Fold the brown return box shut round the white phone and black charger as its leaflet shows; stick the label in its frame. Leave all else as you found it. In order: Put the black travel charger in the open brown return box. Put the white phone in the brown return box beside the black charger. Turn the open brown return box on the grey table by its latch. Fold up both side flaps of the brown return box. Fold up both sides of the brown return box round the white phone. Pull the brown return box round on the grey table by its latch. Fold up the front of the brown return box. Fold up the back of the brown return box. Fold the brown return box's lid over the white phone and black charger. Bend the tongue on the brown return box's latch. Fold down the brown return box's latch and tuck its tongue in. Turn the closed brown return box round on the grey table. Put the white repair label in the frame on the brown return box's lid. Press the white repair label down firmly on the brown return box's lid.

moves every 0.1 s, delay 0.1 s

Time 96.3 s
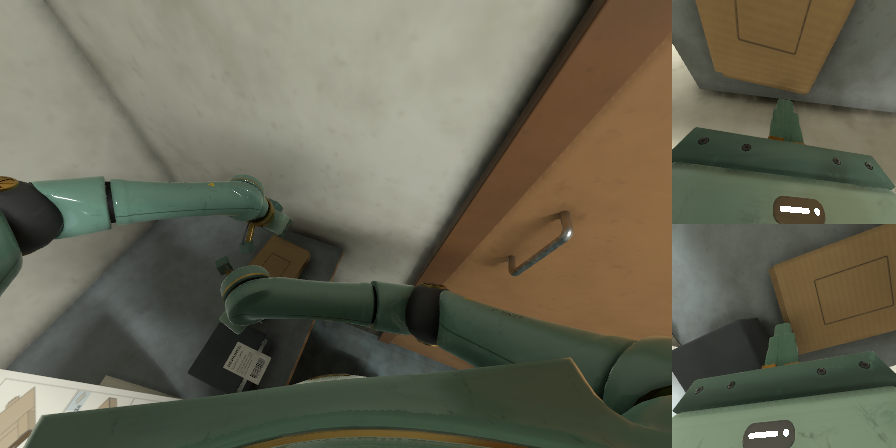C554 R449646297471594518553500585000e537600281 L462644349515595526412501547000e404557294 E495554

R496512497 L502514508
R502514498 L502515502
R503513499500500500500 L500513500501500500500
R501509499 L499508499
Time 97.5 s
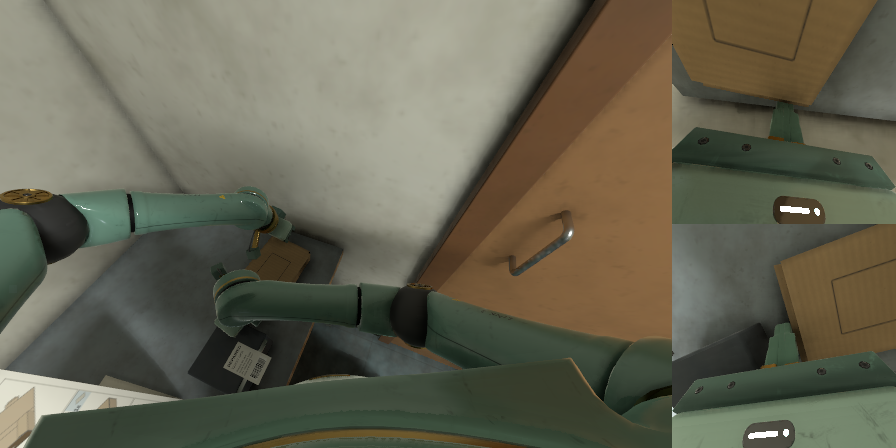C554 R446653296474595515553501585000e533598280 L462653351516594529412500547000e407562294 E495554

R503499505 L498500494
hold
R501499503
R501499502500501500500 L500501498
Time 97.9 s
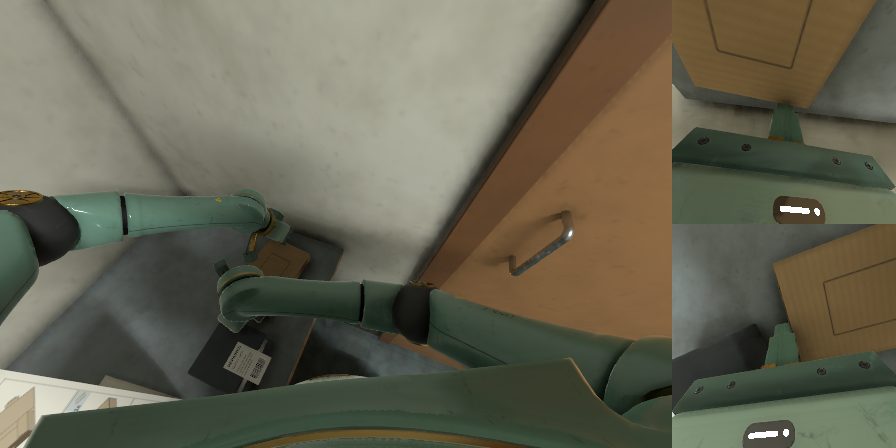C554 R448653298474595515553501585000e534598280 L461652349516594530412500547000e405562293 E495554

hold
L499501498500499500500
R503500503 L498500496500498500500
R505499503 L495500495499496500500
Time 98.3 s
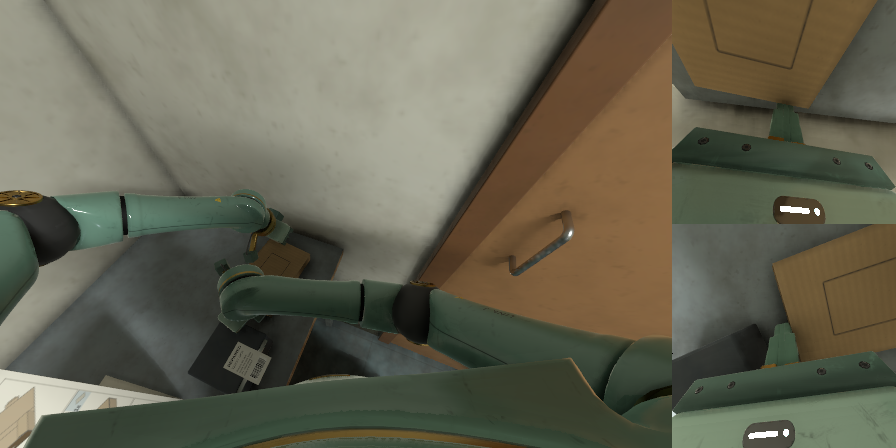C554 R448652298474596514553502585000e534598280 L461652349516594530412500547000e405562293 E495554

R509499503 L491500495497491501500
R513500502502503500500 L486501495495486502500
R515500502 L484501495494484502500
R516500503502503500500 L484501493493484501500
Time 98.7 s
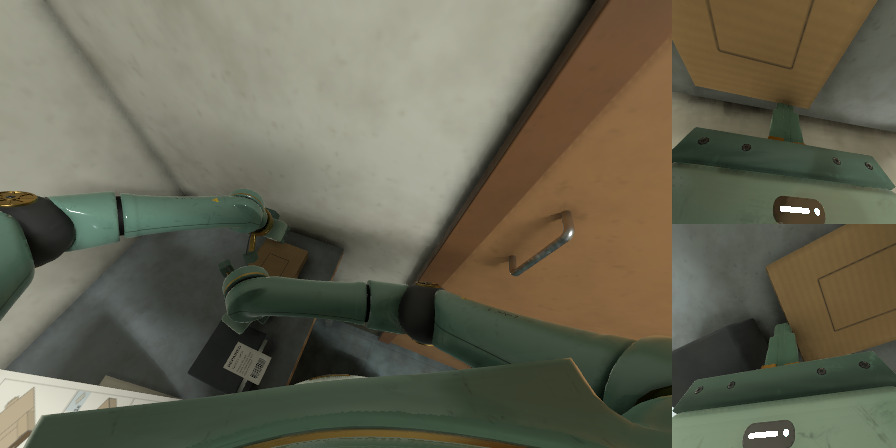C554 R450652297474595514553503584000e537600280 L458652349512595530407500537000e404562293 E495554

R515500504502503500500 L484501492493483501500
R515500506503504500500 L485502491493483501500
R515500507503504500500 L486502490493483501500
R515501507502503500500 L487501489493483500500e499495501
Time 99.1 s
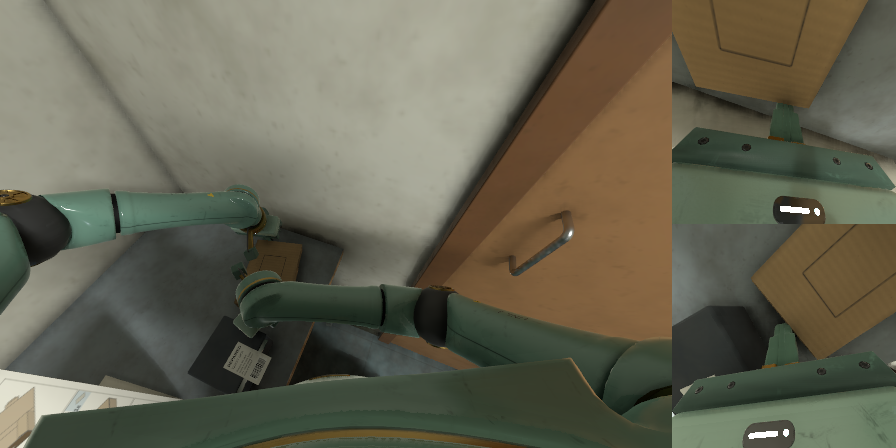C554 R456653296473595516557502582000e543602280 L450652348503597524401501510000e404561293 E495554

R514501507502503500500 L487501488493483499500
R514501507502504500500 L488502487492483499500
R513501508502503500500 L489501487492483499500
R514501510503503500500 L490500487493483498500
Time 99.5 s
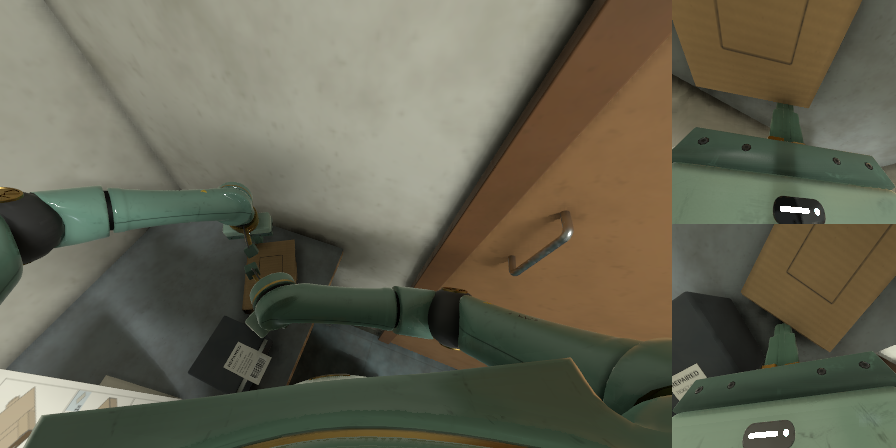C554 R461653296473595517559502580000e549603280 L445653345499598518401501488000e402559293 E495554

R513501511503503501500 L491501487493484498500
R512501510502503501500 L492502486494484498500
R511501511502503500500 L492502485494483497500
R510501512502503500500 L493501484494483496500
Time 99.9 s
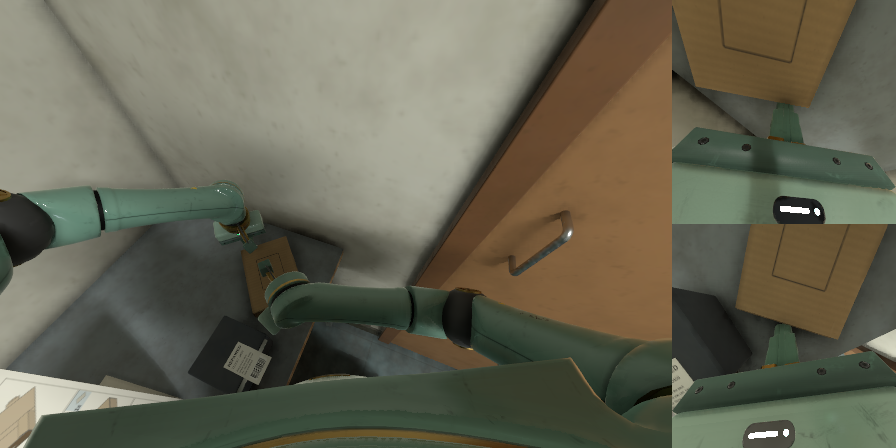C554 R467653298473594520562502578000e555604280 L439653342497600509407501464000e400559291 E495554

R509502512502503501500 L495501483494483496500
R509502512502503501500 L496500483494483496500
R508502513501503501500 L498500482494483496500
R506501513501502501500 L499501483494485495500
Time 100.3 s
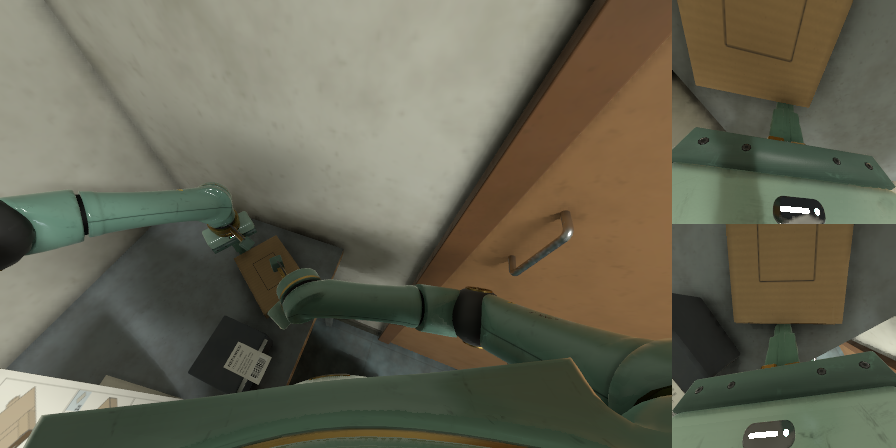C554 R472653302473594522566501575000e559604281 L434653336500600501421501438000e396558289 E495554

L502501488496491496500
R498499505502501501500
hold
R497498503
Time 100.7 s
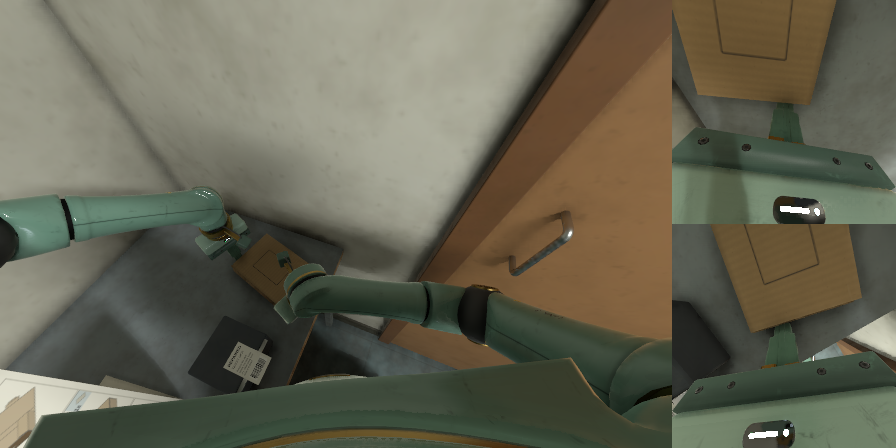C554 R475654304474594523567501574000e561604281 L432653332503600498431501427000e393558286 E495554

L505500496
R494498498 L505500496498503498500
R491497493 L505500496498507498500
R489497491 L505500496499509499500
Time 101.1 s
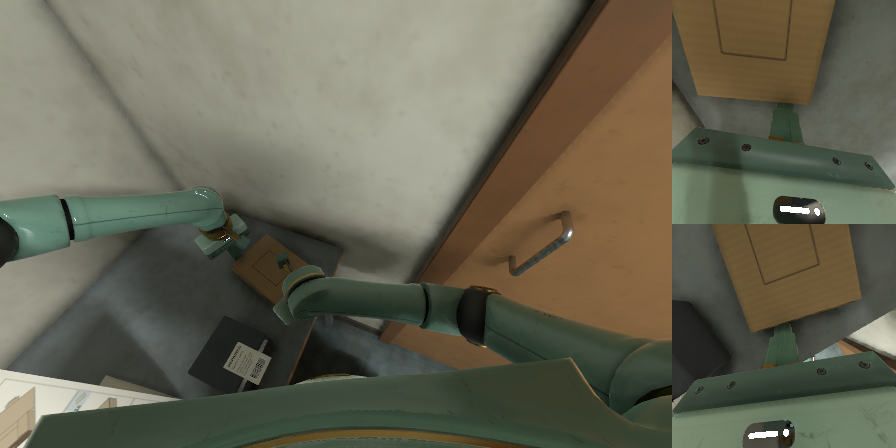C554 R474654303474594523567501574000e560604281 L432653332504600497429500429000e393558286 E495554

R488497490 L505500496499509499500
R489497490 L505500496499509498500
R490498492 L505500496499508498500
R493498496 L504500496499505499500
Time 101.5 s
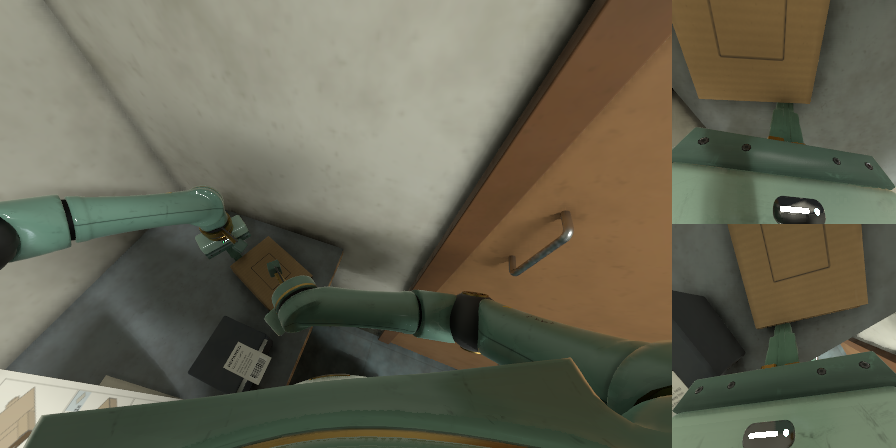C554 R470653298474594523567501574000e557605279 L432653332503600497421500439000e393559286 E495554

L504500497
hold
hold
R502496497e503503495 L499498501
R506493493 L495495505
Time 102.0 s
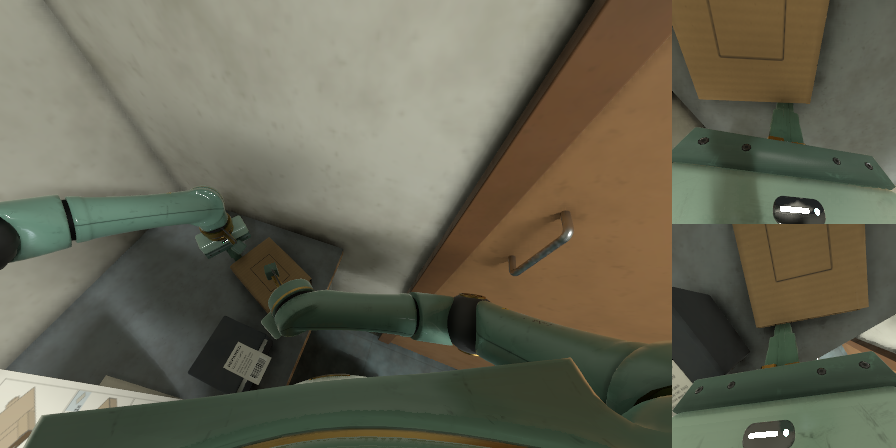C554 R470653297473594523567501574000e556605278 L432653332503600496419500441000e393559286 E495554

R508486492 L493486506
R506479493499500501514 L495478504500502499500e494485500
R507482489492503506507 L501481503501510498500
R509487485486506512494 L506488502502518497500
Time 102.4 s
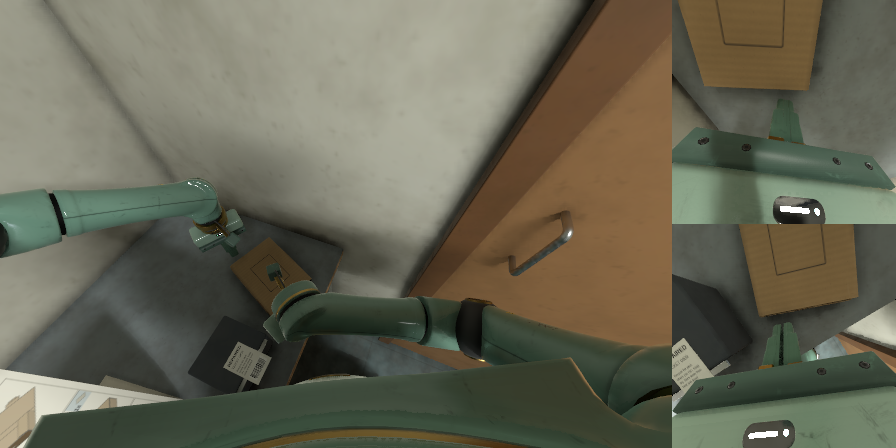C554 R472647294472593523567502574014e559606276 L430648334504600496418501443000e392555286 E495554

R509489483483507515500 L509491500503522496500
R508488484483506515504 L509492499503523495500
R507487483484506515500 L509492499502523495500
R508487484484507516503 L508492500502522495500
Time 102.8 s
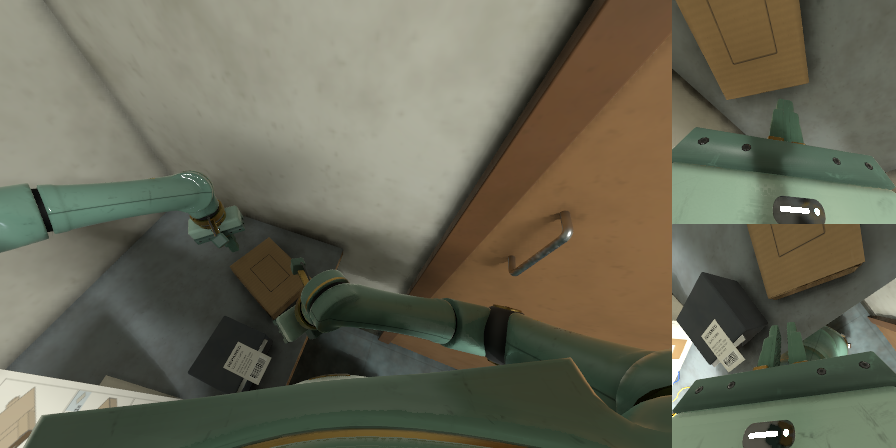C554 R475642288458590508571528565011e570607273 L432644334508600498406507466000e389554285 E495554

R509488484484507517500e532501480 L508492501501522495500
R510488482485506517504e533500476 L509492500501522495500
R510487482486506517500e533498475 L509491500501522495500
R510486483486507518503e533496475 L508491499500523495500
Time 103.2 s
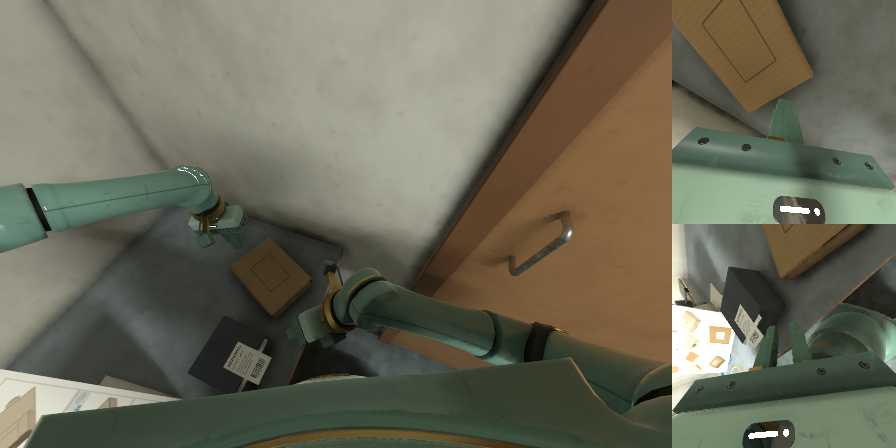C554 R480636280435575491565561545017e584607265 L437640334515599496401516504000e389555284 E495554

R510485485486507519500e531494476 L508492499499523495500
R510484486486506519504e529492476 L507493498499523495500
R509484486487506519500e526490477 L508492498499522495500
R509484486488507520503 L509492497498522495500
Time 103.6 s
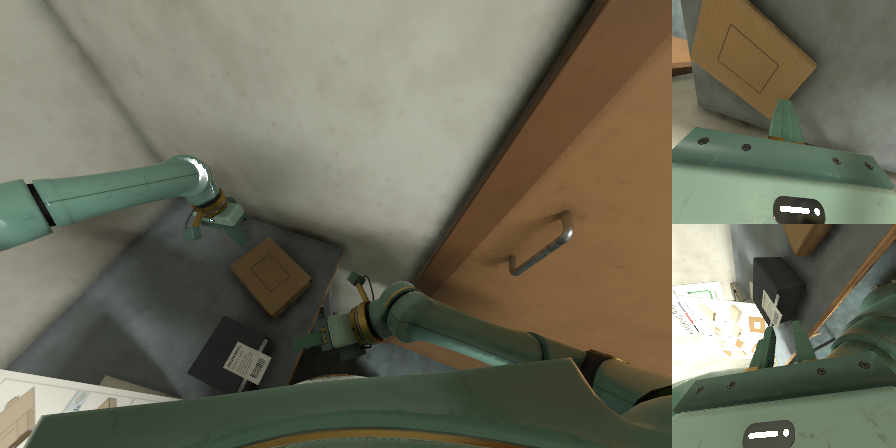C554 R484630274416552485548584524024e598605255 L440636334520597489410523537000e390555285 E495554

R510484486489507520500 L509491497498523495500
R510485488489507519500 L508492498498521495500
R506491493493504512500 L505495499498513497500
L501498499
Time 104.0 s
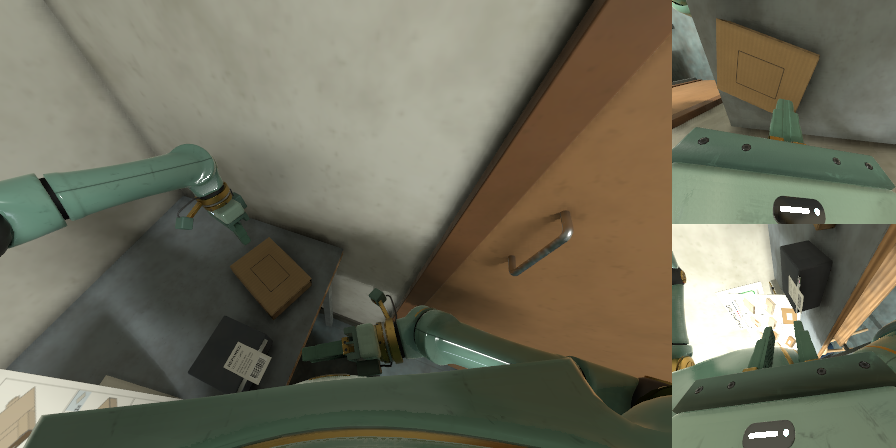C554 R488624268405527487527596507027e607600247 L443633333522595480427530561000e393556288 E495554

hold
hold
hold
hold
R487517498
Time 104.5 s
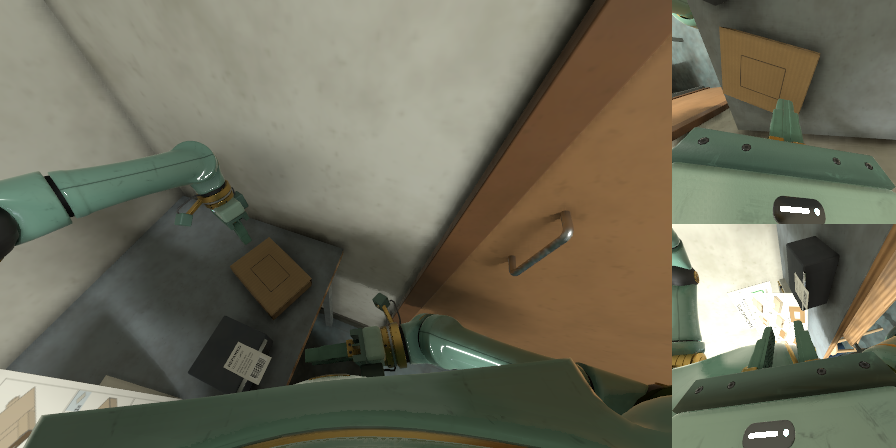C554 R489622267403520488520598502027e608599245 L443632333522595477432532566000e394556288 E495554

R474534497
R468539497
R468535497
R470522497
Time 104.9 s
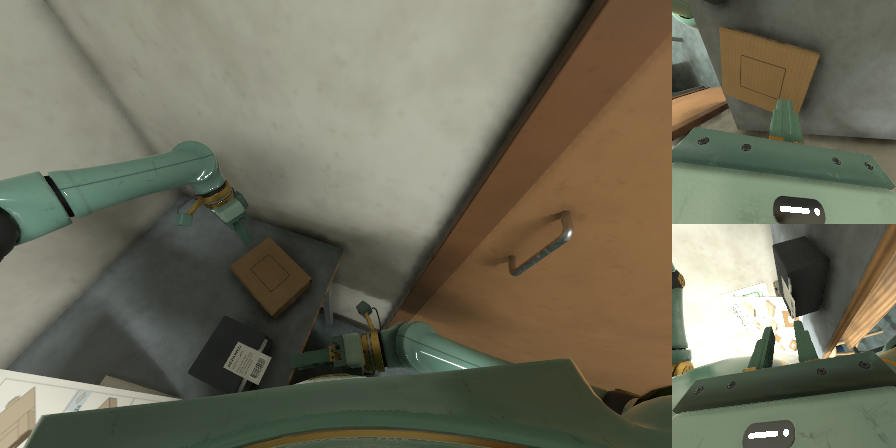C554 R480634267403519488519598502027e597606244 L443632333522595477432532566000e394556288 E495554

R472508496
R475502497
R481501499
R489500499
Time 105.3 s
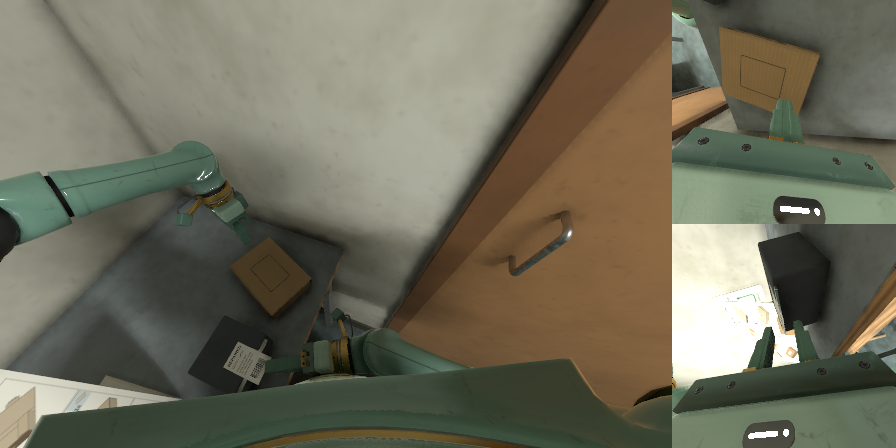C554 R467640265403519488519598502027e585612243 L443632333522595477432532566000e394556288 E495554

hold
hold
R501500500500500500491
hold
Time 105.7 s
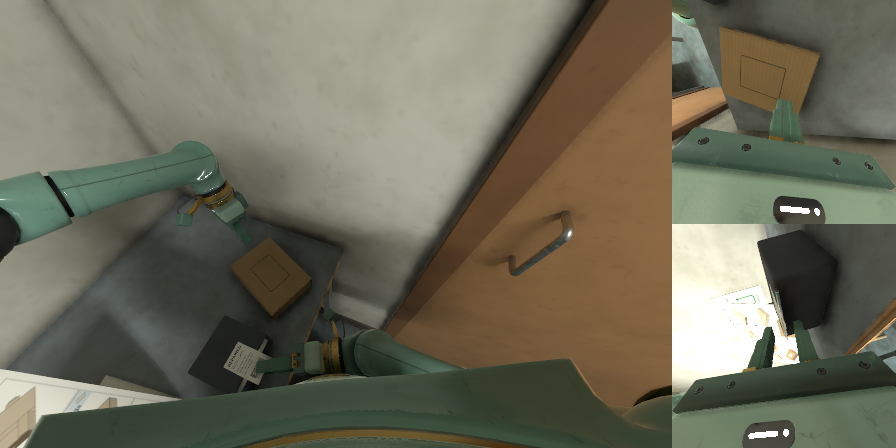C554 R464640265403520488520598502027e583612244 L443632333522595477432532566000e394556288 E495554

hold
hold
R500499500500500500491
hold
